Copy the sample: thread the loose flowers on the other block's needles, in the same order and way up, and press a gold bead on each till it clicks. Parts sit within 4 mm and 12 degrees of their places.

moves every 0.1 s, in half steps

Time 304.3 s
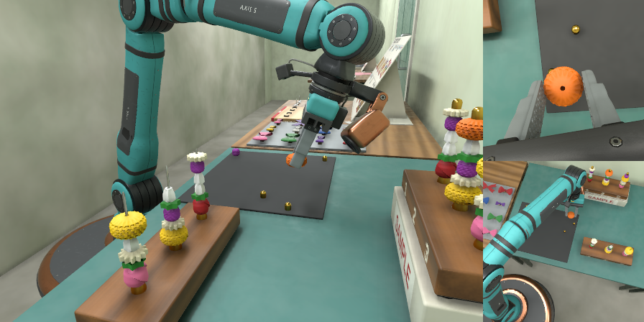C519 R522551396464593508521500598038

R407434409500506502500
R407434409498508502500
R407434409498508500500
R407436409498508500500
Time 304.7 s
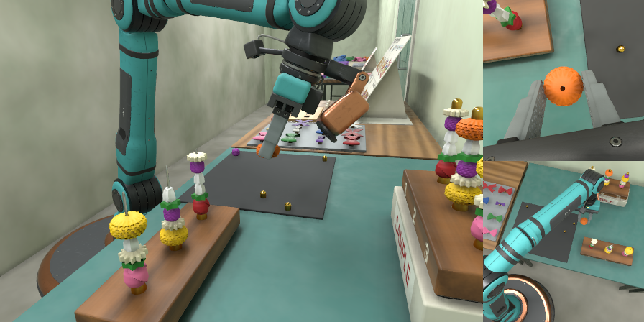C519 R508541381464593509525500597038

R405440407500506500500
R405448405500506502500
R405458405500506502500
R409470409498506502500
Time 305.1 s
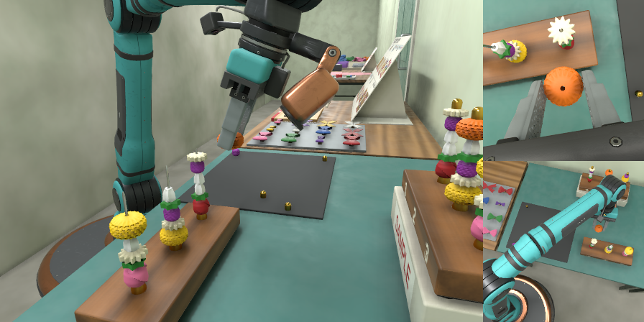C519 R493533366465593511529499596038

R420480422
R437490441
R461496463
R479498482500500500500
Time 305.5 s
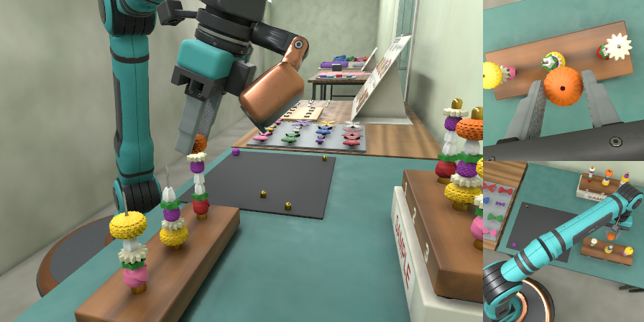C519 R482531355464593511530500595038

hold
hold
hold
hold
R484498499
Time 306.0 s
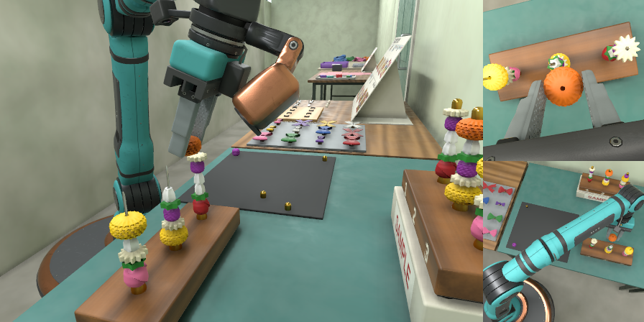C519 R481531354464593511530500595038

R470500496
R460504495
R462506497
R474508498
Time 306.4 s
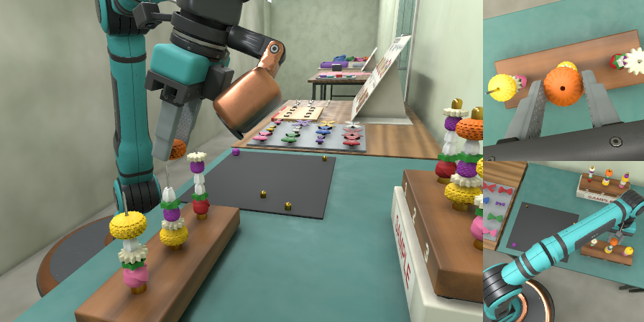C519 R476532353465593511531500595038

R484508499
R492510501
R496512502
R496522502
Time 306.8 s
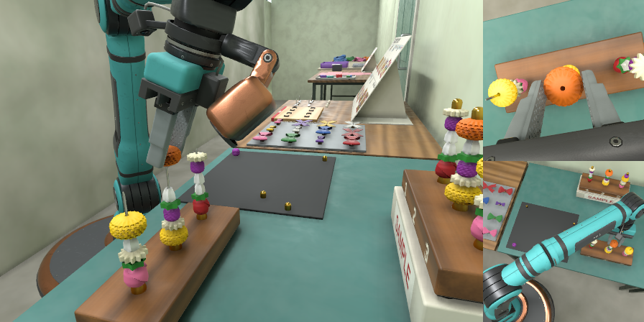C519 R475534353464593511530500595038

R498532502
R498538502
R498536502
R498526502
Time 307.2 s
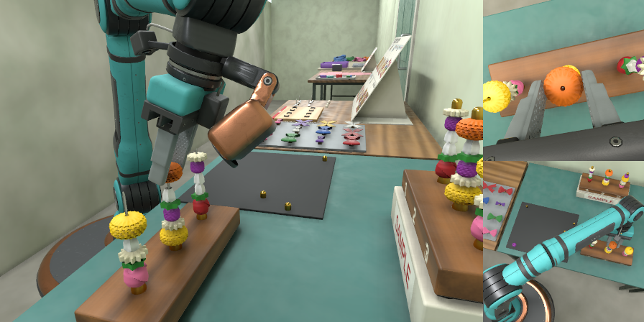C519 R475540352464593511530500595038

R498516502500500500512
hold
hold
hold
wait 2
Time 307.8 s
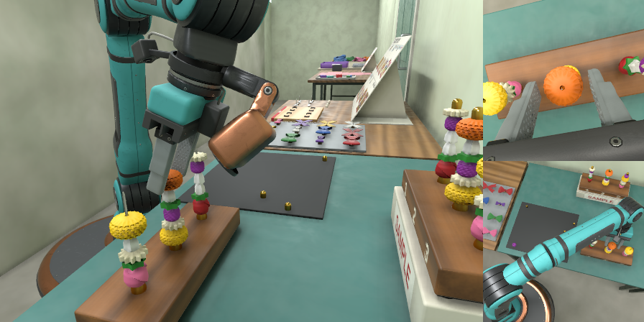C519 R475541352464593512530500595050

R504468502
R509444507
R511428537
R512436573
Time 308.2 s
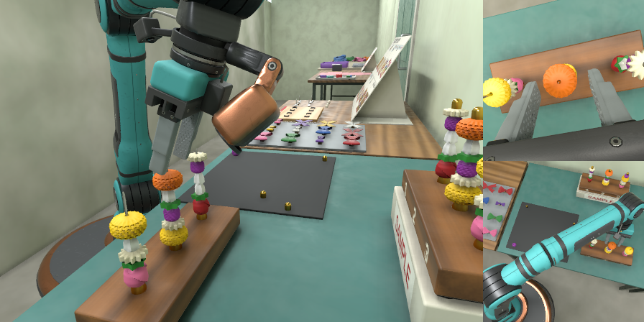C519 R476534355464593512530500595050

R506464612
R504492634498500500483
R499518644
R499526648
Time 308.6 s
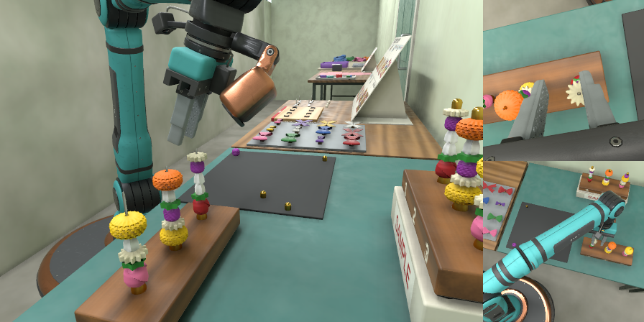C519 R477533375464593511530501595033

R499530648
R501530650
R503532648
R507534650
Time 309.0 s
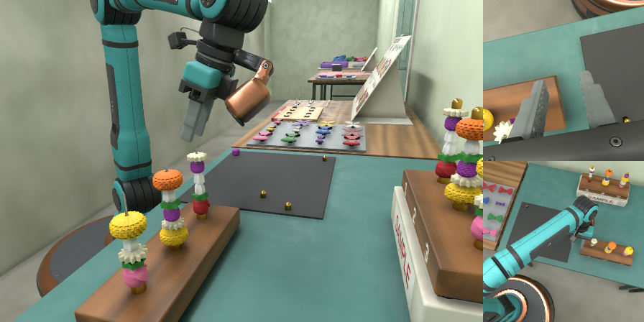C519 R477538399464593510530501595033

R513536647
R519538647
R525538645
R527540644
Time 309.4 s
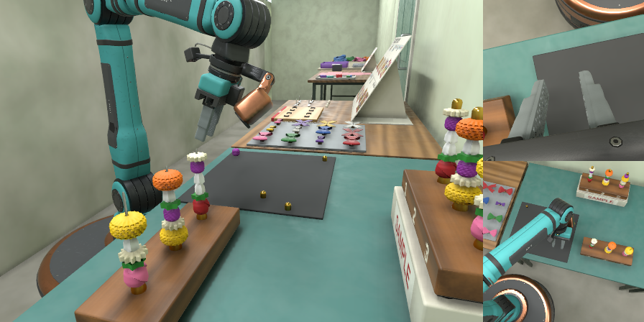C519 R480545422464593510530501595033

R529542642
R531542642
R531542642
R533542644
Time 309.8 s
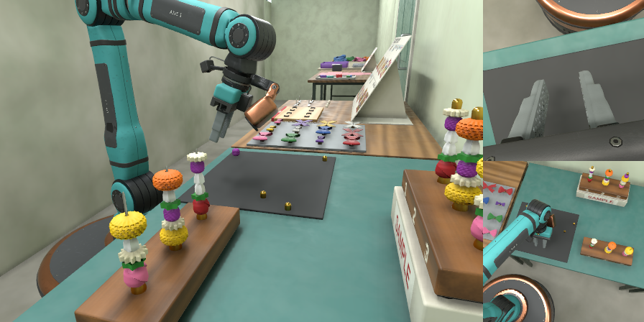C519 R485552444464593510530501595033

R533542644
R533542642
R531542638
R530540632
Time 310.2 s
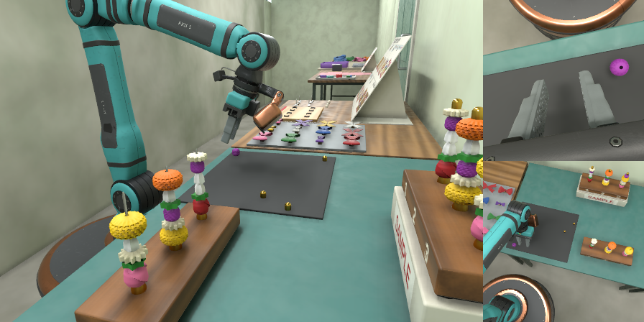C519 R490559467464593510530502595033

R525532612
R521524589
R512514555
R508508531
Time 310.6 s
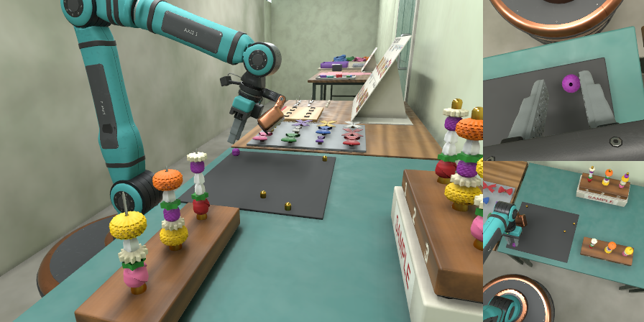C519 R493563480464593510530501595033

hold
hold
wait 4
R498498498
hold
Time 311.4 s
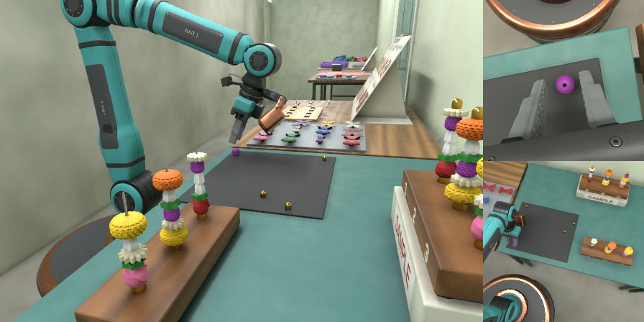C519 R494563481464593511530501595033

R498498498
hold
hold
R500510498
R502524498
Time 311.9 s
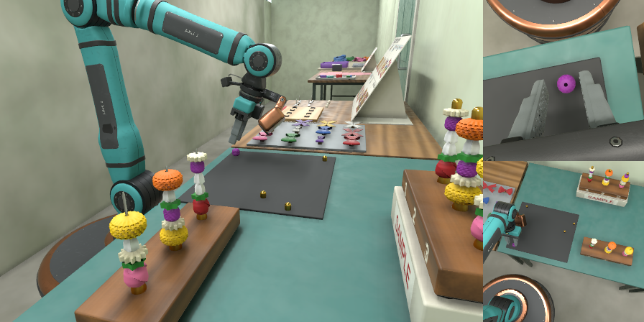C519 R494564481464593511530501595033

R502534498
R500536500
R498530500
R498524500500500500497
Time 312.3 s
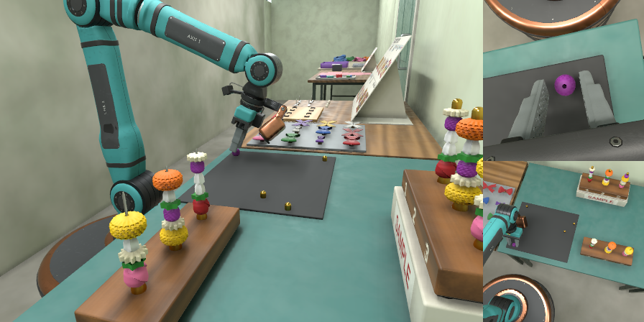C519 R494570480464593511530501595033

R500516500500500498509
R500512500500500498497
hold
R498502500500500500497
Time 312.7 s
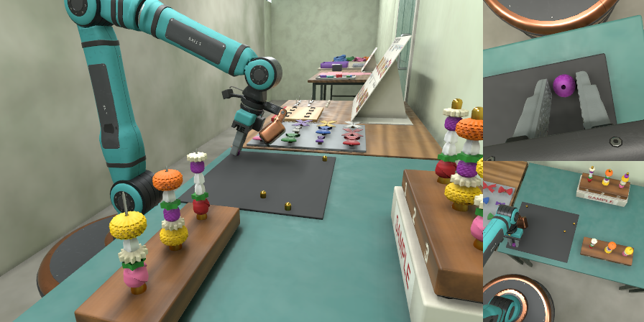C519 R494572480465593511530500595024

hold
R498498500500500500497
hold
R498498502500500500497
hold
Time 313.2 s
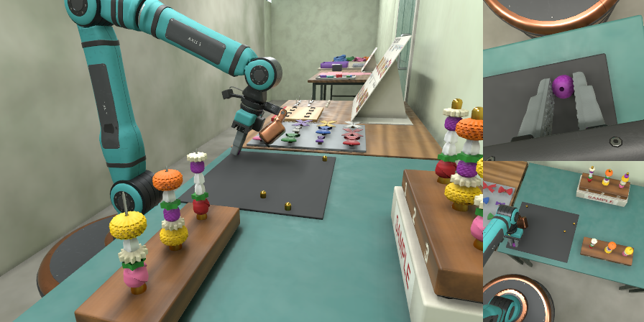C519 R494572480464593511531500595021

hold
R498498500500500500496
R498498500500500500509
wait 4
R498472500500500500507
R498444496
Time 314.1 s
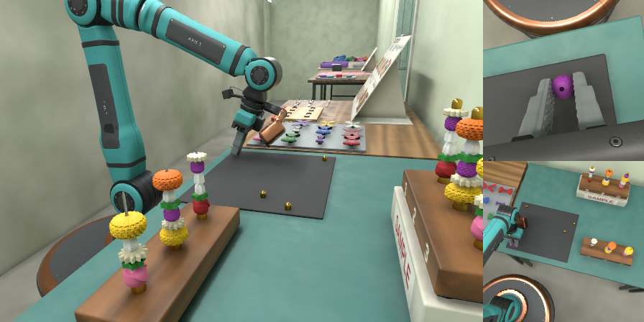C519 R494571480464593511531500595021

R494414474
R490404447
R485416411
R481436385
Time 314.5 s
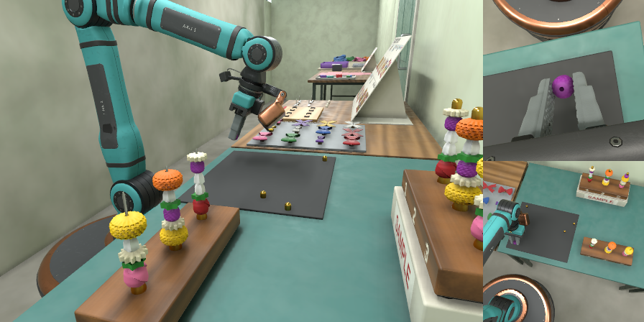C519 R493558474465593511531500595021

R480452367
R477460359
R475462357
R475464357
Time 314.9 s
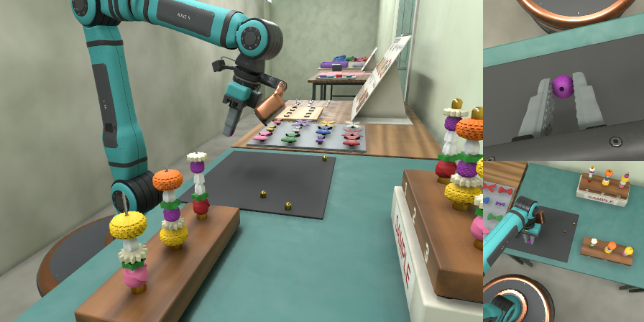C519 R490551452465593512531500595021

R477464357
R477464357
R477464357
R475462357
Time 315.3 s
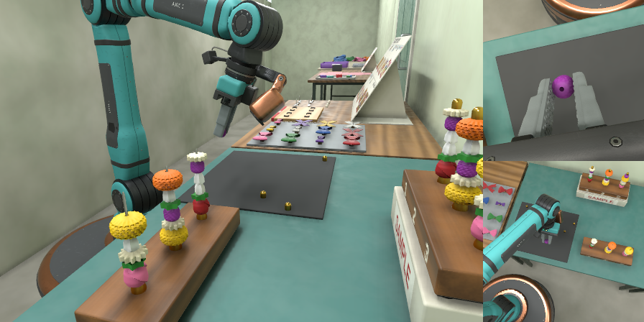C519 R487545430465593512531500595021

R475462357
R477464359
R477464359
R477464359
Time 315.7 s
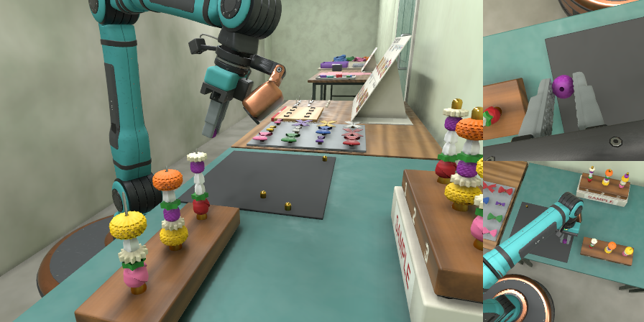C519 R484539407465593512531500595021

R477462357
R475462357
R477464357
R477468357
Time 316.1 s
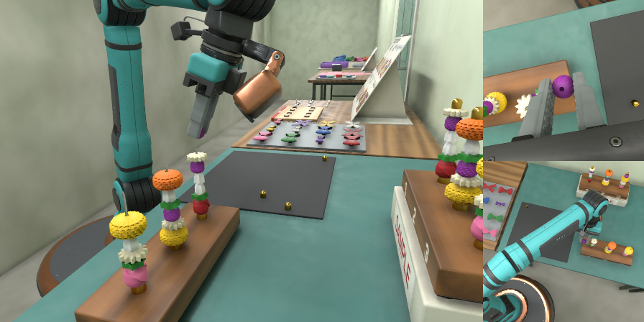C519 R480534384465593512531500595021

R477474357
R477480357
R477486355
R475492357
